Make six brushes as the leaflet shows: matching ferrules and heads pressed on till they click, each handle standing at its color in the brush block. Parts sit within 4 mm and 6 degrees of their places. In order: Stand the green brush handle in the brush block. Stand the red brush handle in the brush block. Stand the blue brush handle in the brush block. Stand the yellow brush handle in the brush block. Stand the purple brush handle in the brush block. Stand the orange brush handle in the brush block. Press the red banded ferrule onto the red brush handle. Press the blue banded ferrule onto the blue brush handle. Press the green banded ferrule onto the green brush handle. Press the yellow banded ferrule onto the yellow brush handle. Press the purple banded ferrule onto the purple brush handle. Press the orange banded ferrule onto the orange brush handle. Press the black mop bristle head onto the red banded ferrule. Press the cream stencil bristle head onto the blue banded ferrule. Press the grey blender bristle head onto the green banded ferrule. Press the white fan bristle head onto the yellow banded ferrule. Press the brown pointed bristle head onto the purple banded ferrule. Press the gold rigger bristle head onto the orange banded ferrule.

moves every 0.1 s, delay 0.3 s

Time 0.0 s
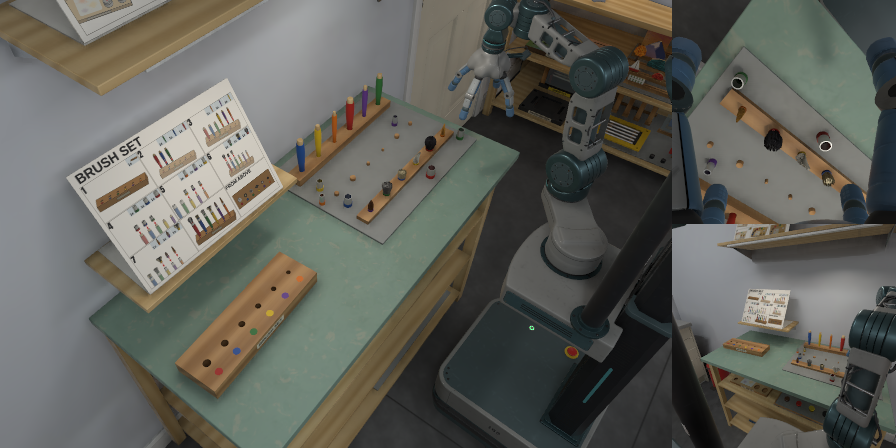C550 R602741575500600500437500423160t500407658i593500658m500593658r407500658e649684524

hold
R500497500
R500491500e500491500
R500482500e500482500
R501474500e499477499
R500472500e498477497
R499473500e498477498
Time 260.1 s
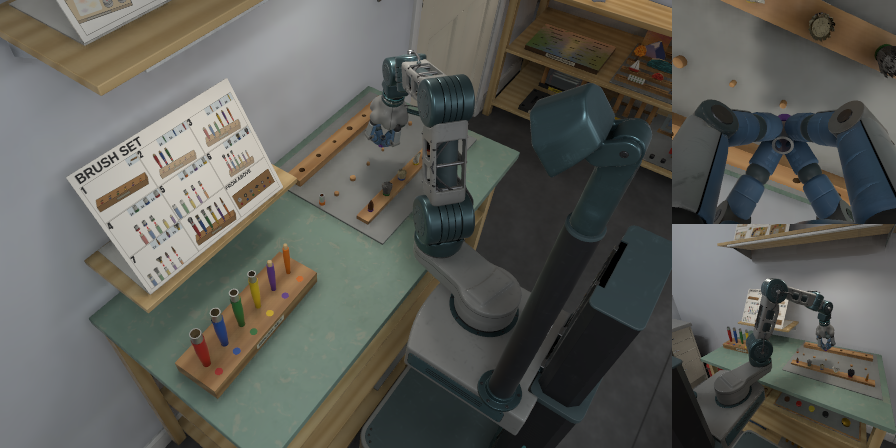C550 R531760551491598517414501448010t500485655i514500656m500514656r486500656e554669475

R488488459497492499500
R487489458498493499500t500519489i468500477m500469477r531500478
R487490458498493499500
R485490459498491499500
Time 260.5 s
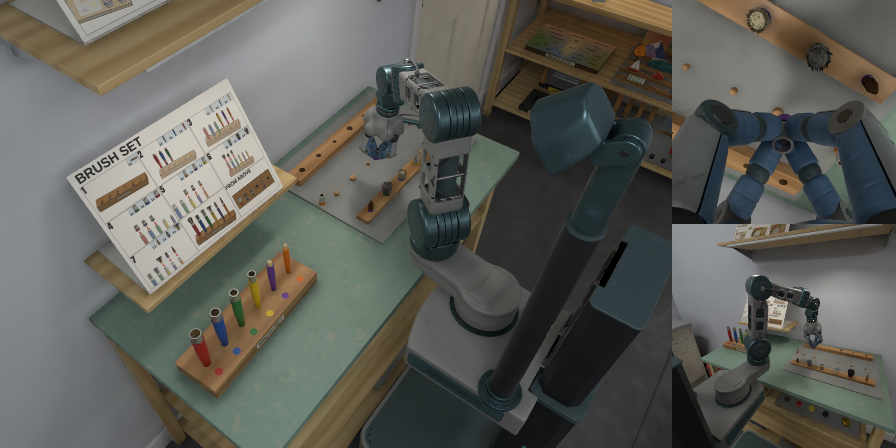C550 R526755532490599513421500439010t500485655i514500656m500514656r486500656e554666459

R483490460498490499500
R481492461498488498500
R478493462498487498500
R476494463499486498500
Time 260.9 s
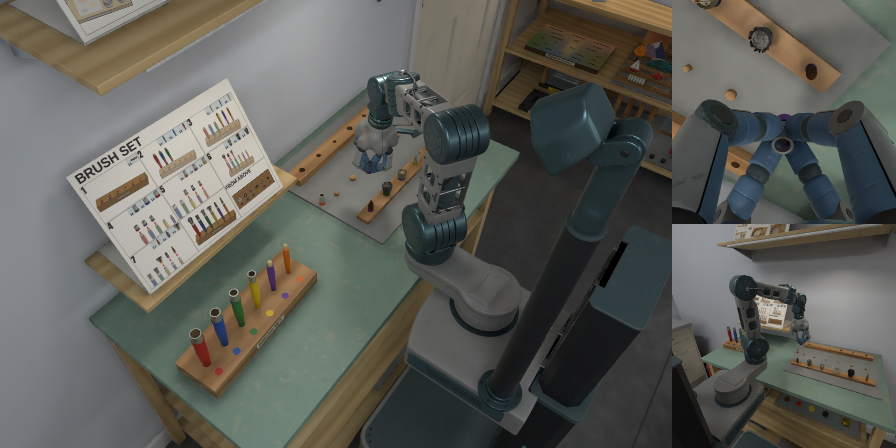C550 R520751514490599511429500429010t500485655i514500656m500514656r486500656e555666445

R476494463499486499500
R476494462499486499500
R475494461498486499500
R475494461498486498500
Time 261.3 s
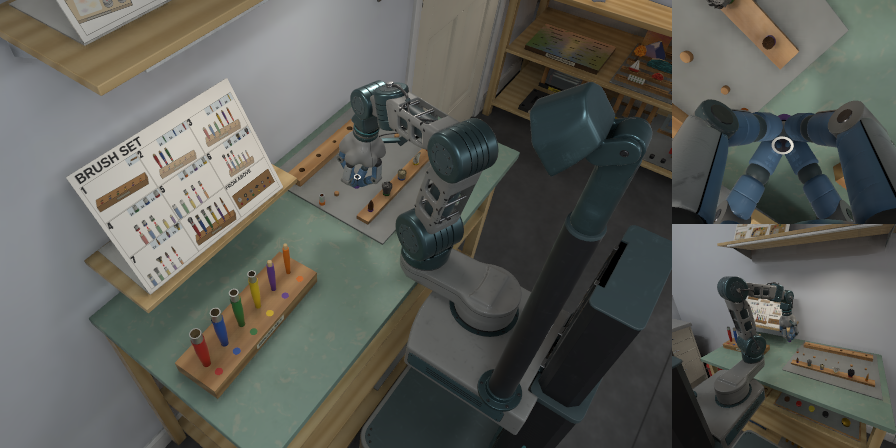C550 R510748498491599508445501417010t500485655i514500656m500514656r486500656e557667436

R476493462499487499500e499501488
R477493462499487499500
R477493462499486499500
R477494463499486499500
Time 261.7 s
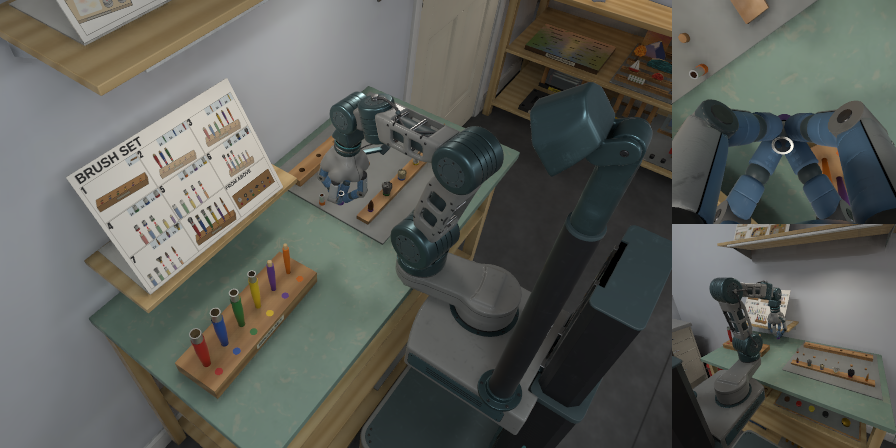C550 R500745481492600505463501407010t500485655i514500656m500514656r486500656e558668430

R476494463499486499500
R475494463499486498500
R473494465499486499500
R471495469499487499500
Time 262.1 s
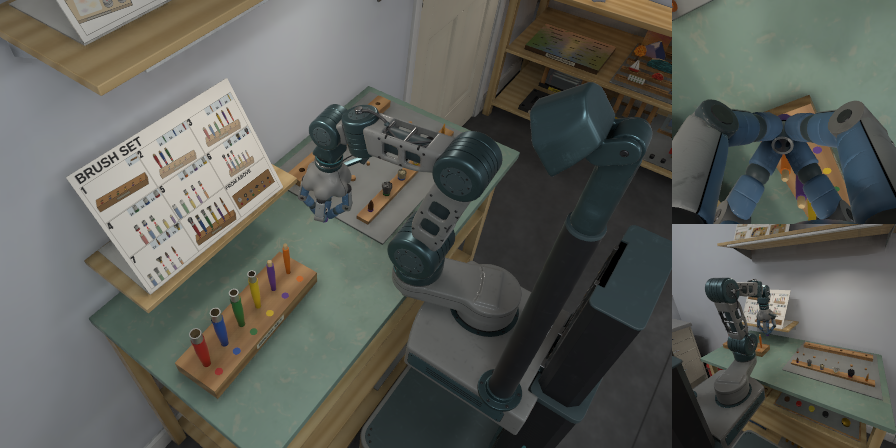C550 R490742465493600502482501402010t500485655i514500656m500514656r486500656e557668428

R468496473500487500500
R463498477500487501500
R462499480500488501500
R466503485500490501500
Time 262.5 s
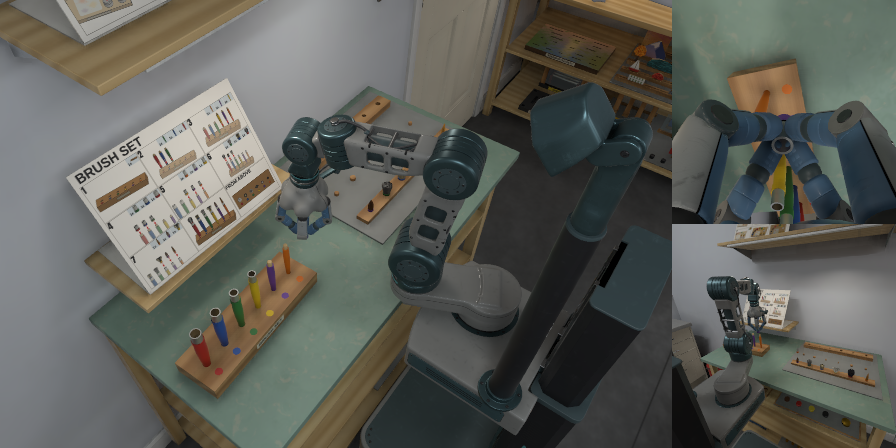C550 R478740451495600501502501400010t500485655i514500656m500514656r486500656e549666429

R473508489501493501500
R484514494501496501500
R493517498
R497515500
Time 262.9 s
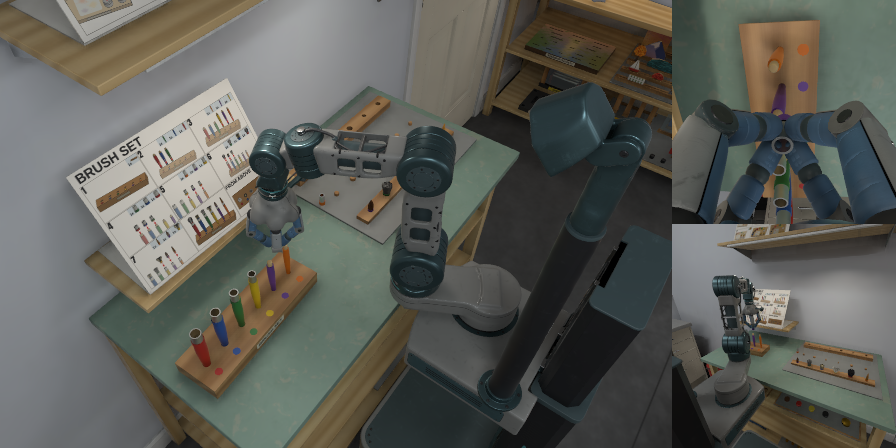C550 R464742444495600501517502402010t500485655i514500656m500514656r486500656e537666430

R499510500
R500505500
R500501500
hold
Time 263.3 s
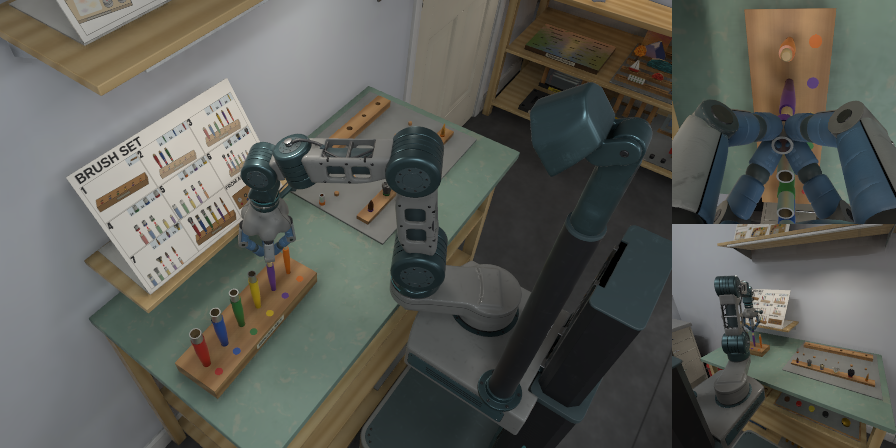C550 R461748443494600501519502402010t500485655i514500656m500514656r486500656e535667430

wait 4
R501502499
R501504499
R501504499
R500503500
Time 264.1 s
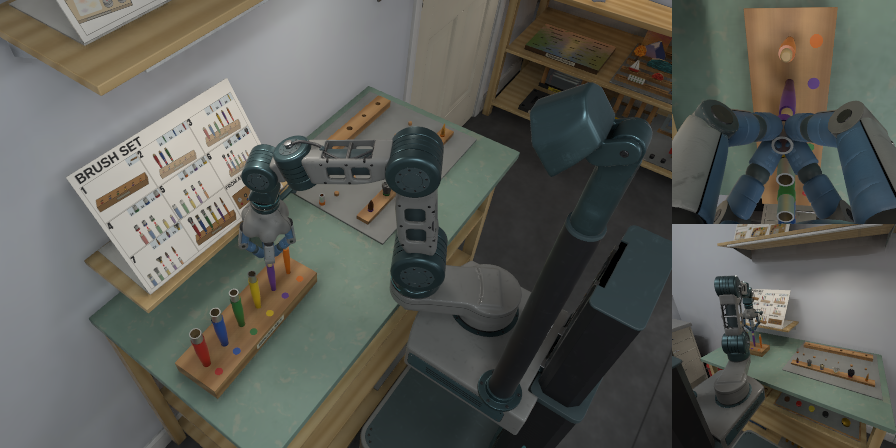C550 R461748443494600501518502402010t500485655i514500656m500514656r486500656e535667430

R500502501
R500502501e499500497
R500502500
R500503500
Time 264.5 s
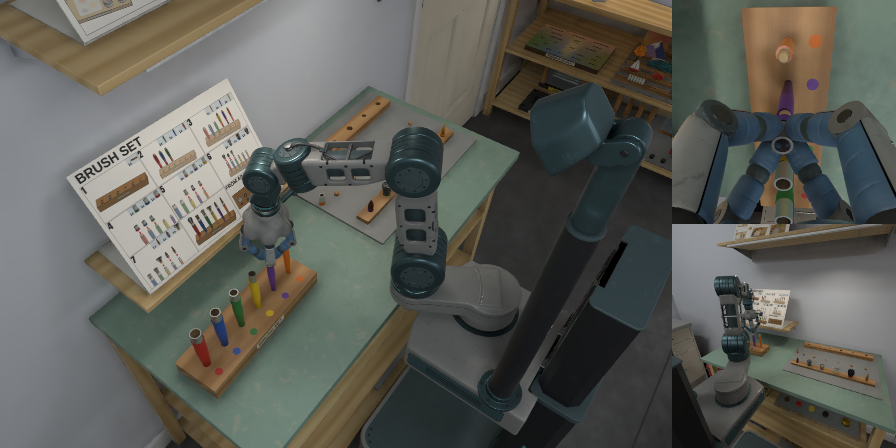C550 R462750443494600501518502402010t500485655i514500656m500514656r486500656e534667430

R501503501
R501503501
R500503500
hold
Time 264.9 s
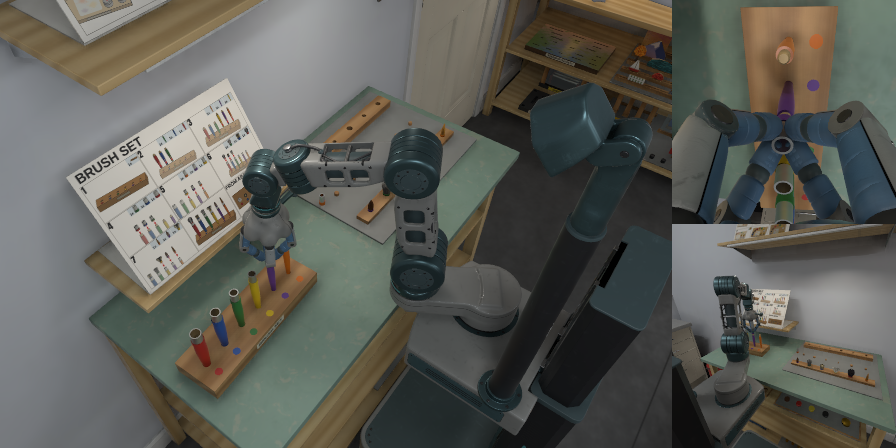C550 R462751443494600501518502402010t500485655i514500656m500514656r486500656e534667429

hold
R500500500
hold
hold
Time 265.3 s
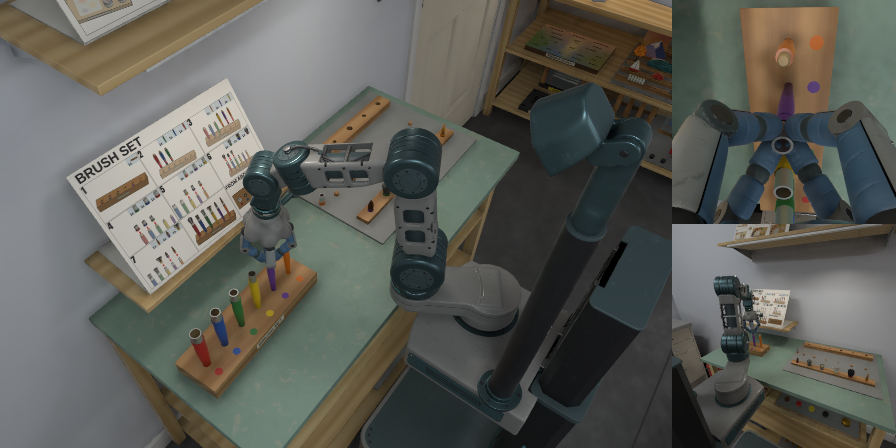C550 R462752443494600501518502402010t500485655i514500656m500514656r486500656e534667429

R500502500t500518490r532500477
R500503500
R500504500
R501504500
R501504500
R500505500
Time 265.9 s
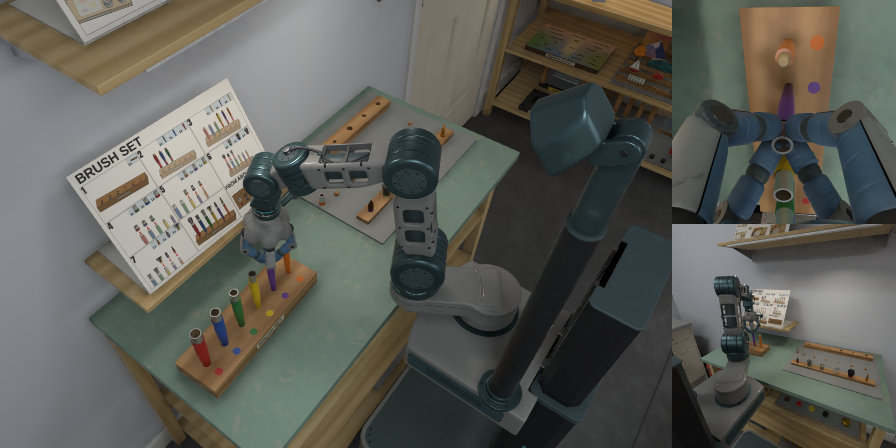C550 R461753443494600501518502402010t500485656i514500656m500514655r486500656e533667429

R499505500
R500506500
hold
R500506501
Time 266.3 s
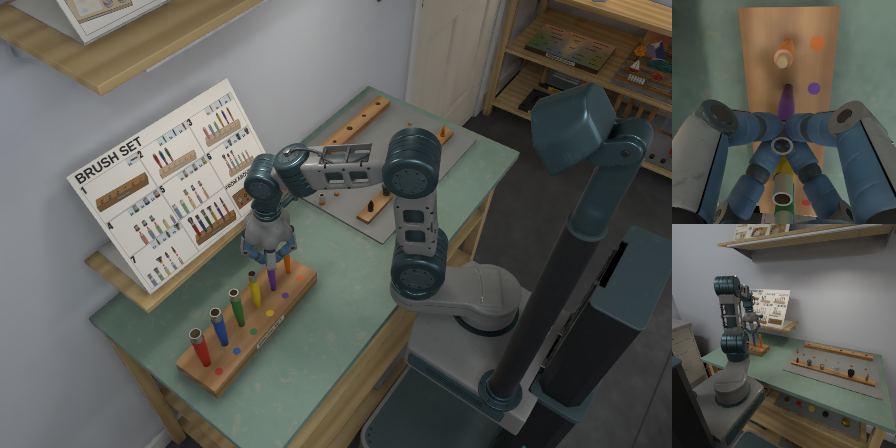C550 R462754443493600501518502402010t500485656i514500655m500513655r486500656e533667429

R500507501
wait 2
R500504500
R500502500
R500500500
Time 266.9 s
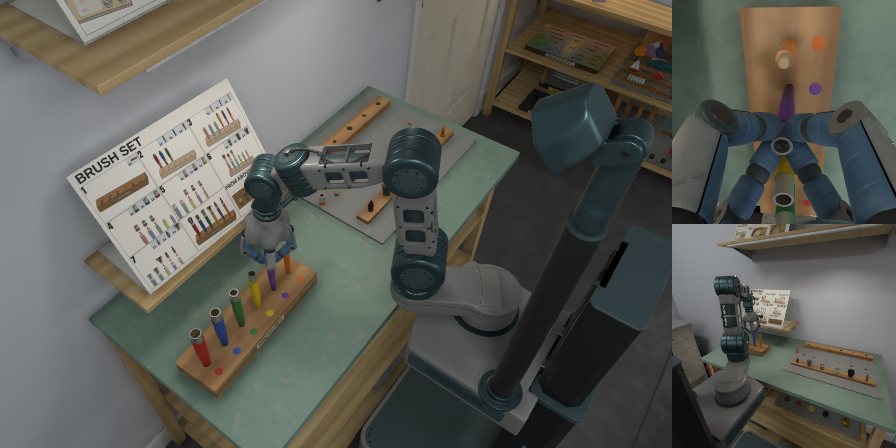C550 R462754443493600501518502402009t500485656i514500655m500513655r486500656e533667429

R500498500
R500497500
R500496500
R500497500
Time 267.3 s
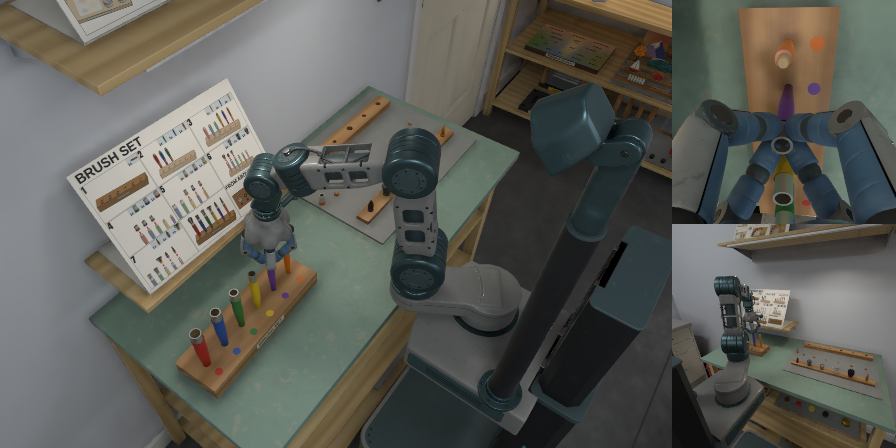C550 R462753443494600501518502402010t500485656i514500655m500513655r486500656e533667429

hold
hold
R500502500
R500503500
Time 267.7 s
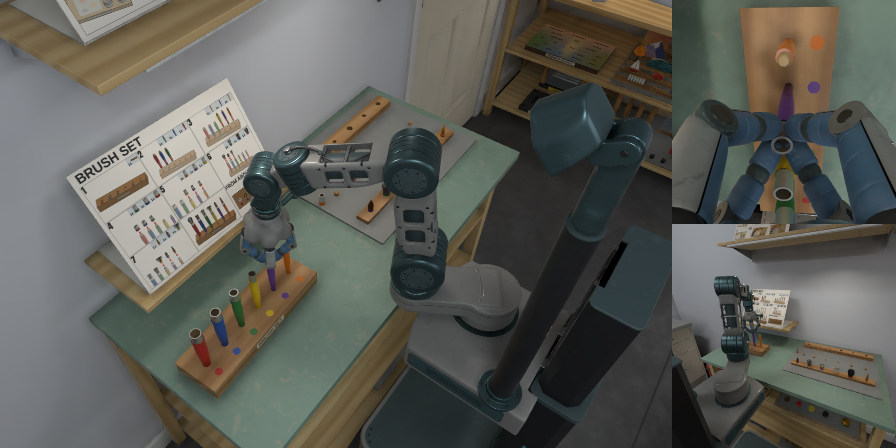C550 R461752443494600501518502402010t500485656i514500655m500513655r486500656e534667429

hold
R500501500
hold
hold
Rt500517490i470500478m500471480r531500478
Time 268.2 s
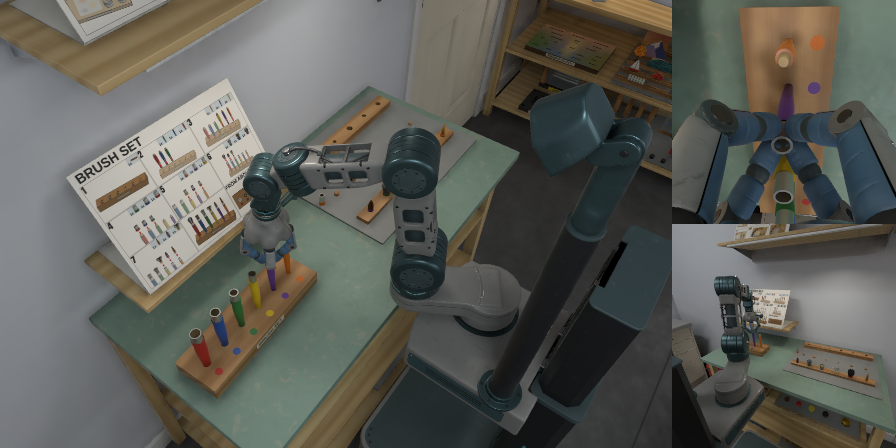C550 R461753443494600501518502402010t500485656i514500655m500513655r486500656e533667429

Rt500509496i484500491m500485492r516500491
Rt500499500i501500500m500501500r499500500
Rt500498500i502500500m500502500r498500500
Rt500496500i504500500m500504500r496500500
Rt500489500i511500500m500512500r489500500
Rt500487501i513500501m500514501r487500501
Rt500491501i510500501m500511501r490500501
Rt500497501i505500501m500505501
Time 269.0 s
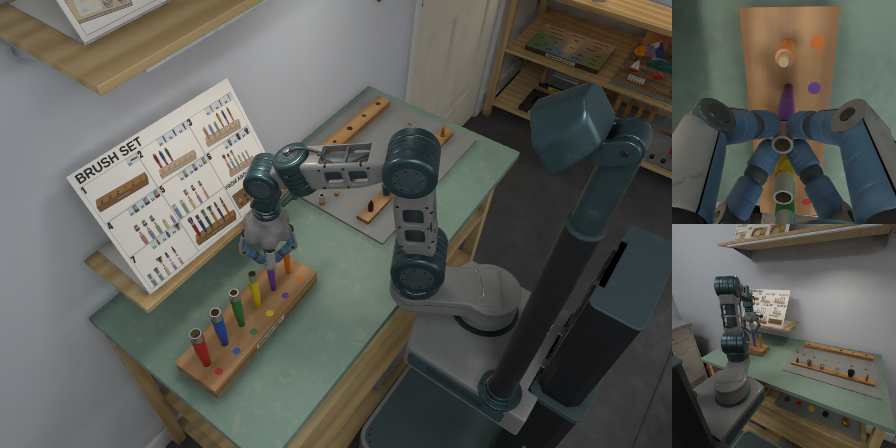C550 R461753443494600501518502402017t500481656i518500656m500517656r482500656e533667429

hold
hold
R500499500
R500498500
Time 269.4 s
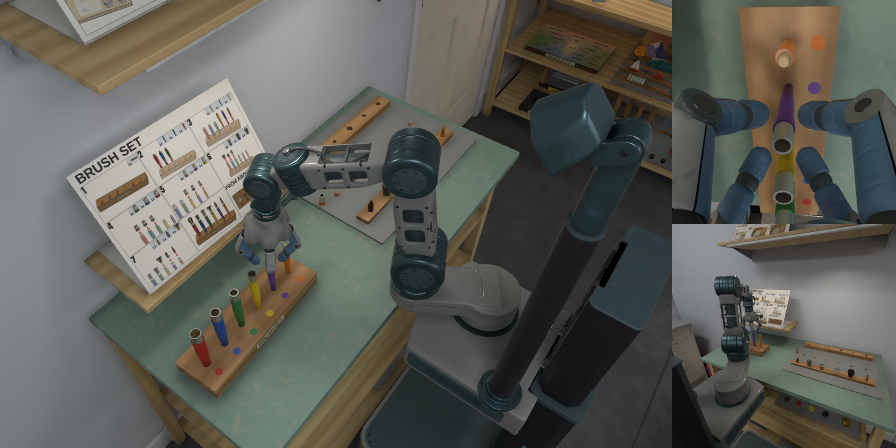C550 R461753443494600501518502402039t500471657i529500657m500529657r471500657e533667429

R500494500
R501490500
R501487501
R500485501
R500486500
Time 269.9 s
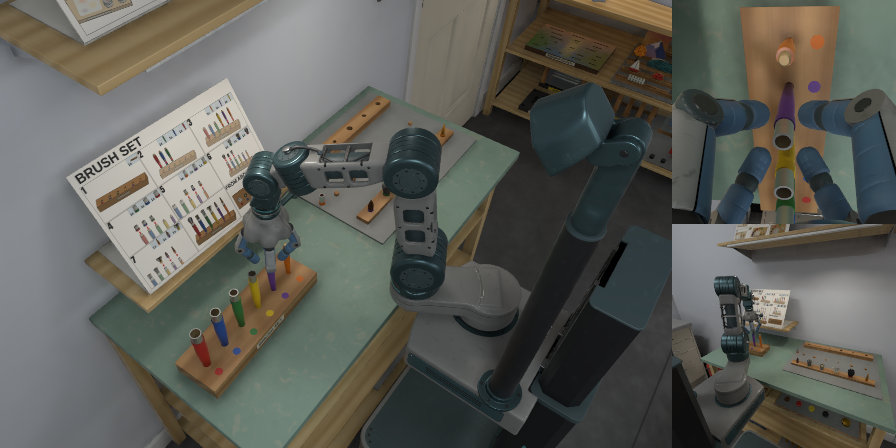C550 R461751443494600501518502402039t500471657i529500657m500529657r471500657e534667429

R500488499
R499491500
R500495500
R500498501
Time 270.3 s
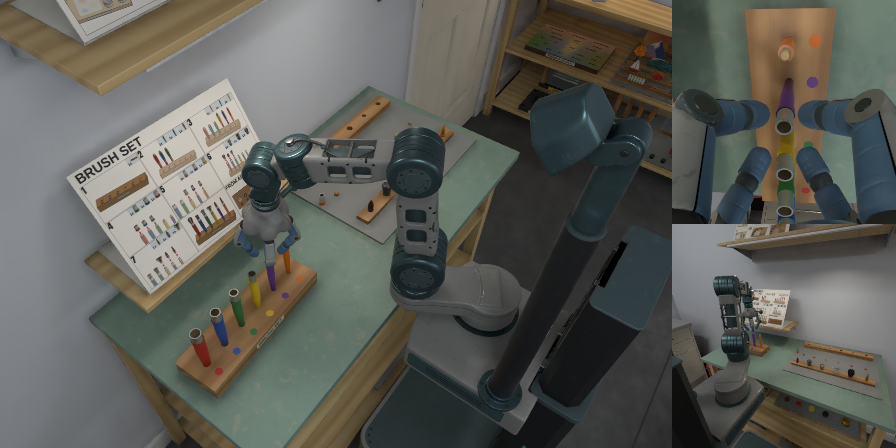C550 R462745443494600501518502402039t500471657i529500657m500529657r471500657e535667429

R500499500
hold
R500500500
hold
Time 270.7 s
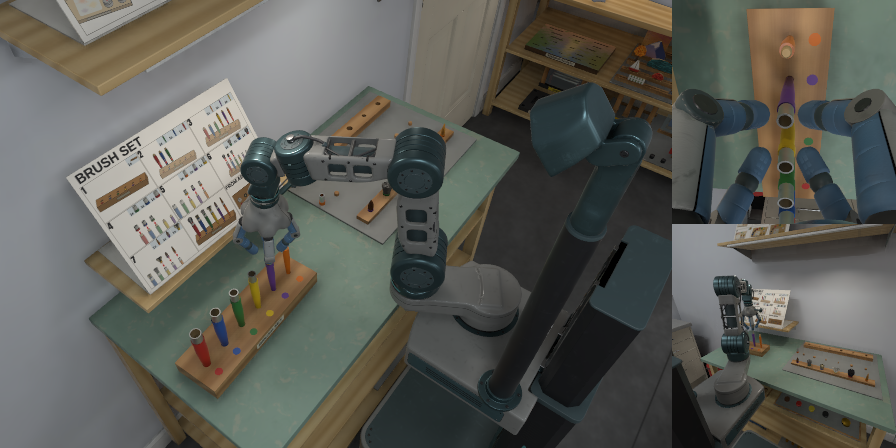C550 R461744443494600501518502402039t500471657i529500657m500529657r471500657e535667429

R502500502
R505499504
R511499507499501499500
R517499511
R525499516500502498500
R532498520500503498500
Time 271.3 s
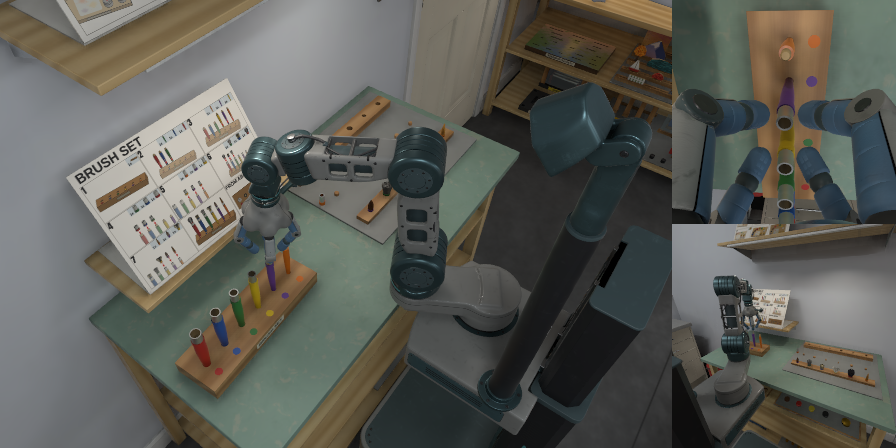C550 R463743444494600501518502402039t500471657i529500657m500529657r471500657e537666430

R535499522500503498500
R535500524500502497500e520501499
R533501526499502497500
R530502528499502498500
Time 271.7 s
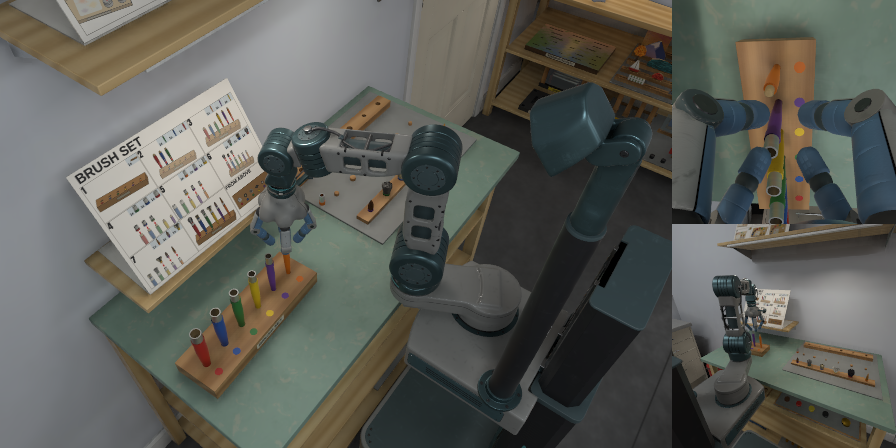C550 R474743451496600501515501401039t500471657i529500657m500529657r471500657e547666431

R529503532500502498500
R527505534500502499500
R524506535500502499500
R523508536501502499500
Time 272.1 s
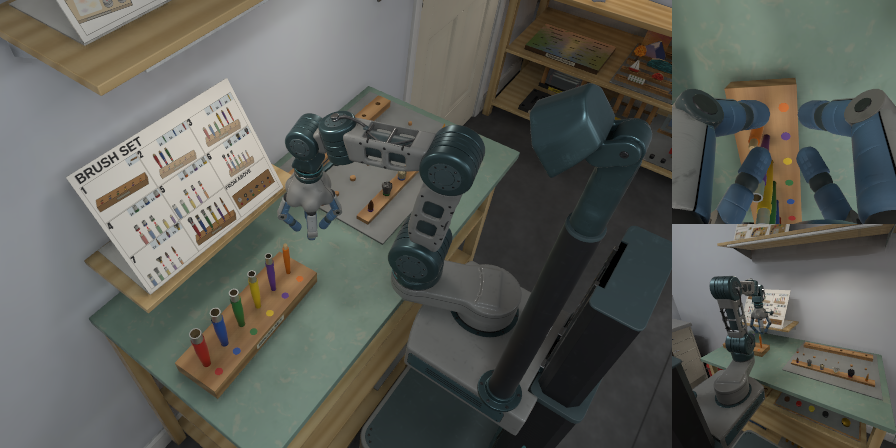C550 R488744463499600500512500401039t500471657i529500657m500529657r471500657e553667432

R521509537501502500500
R521510536
R519511536500502500500e495498514
R515512535
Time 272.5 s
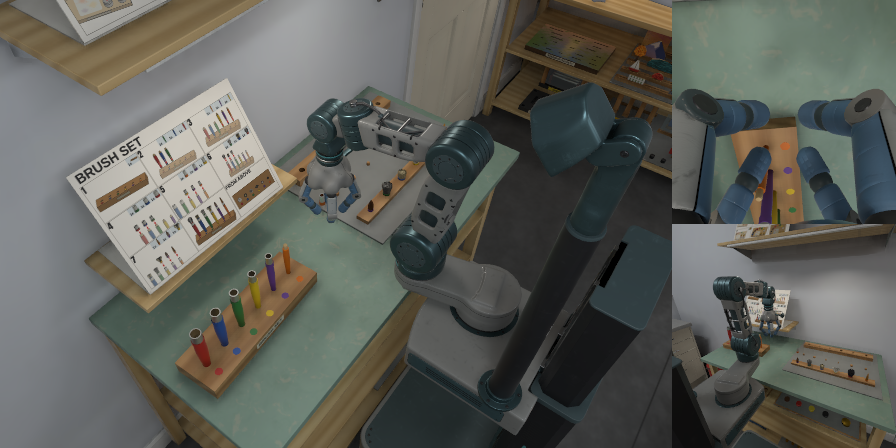C550 R498747478500600500509500400039t500471657i529500657m500529657r471500657e555667437

R509513535
R504514535501501500500
R498517535501502500500
R492520534
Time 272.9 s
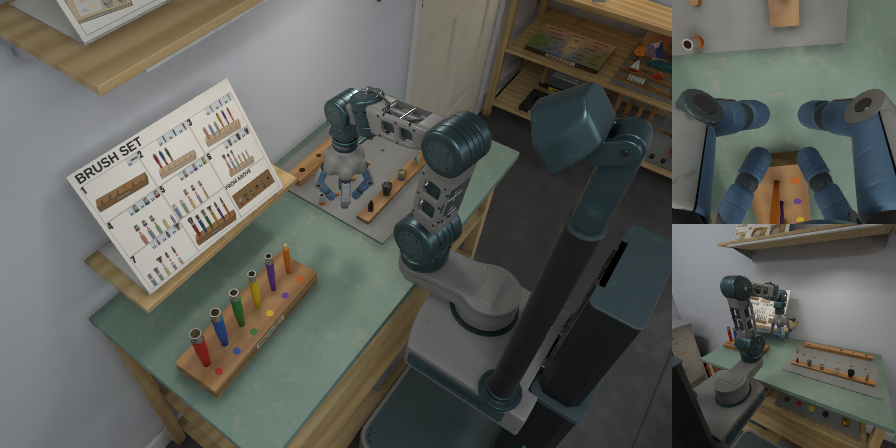C550 R505751494499600499507499400039t500471657i529500657m500529657r471500657e552666445

R486520532501501500500
R481519530
R477518526
R475518522
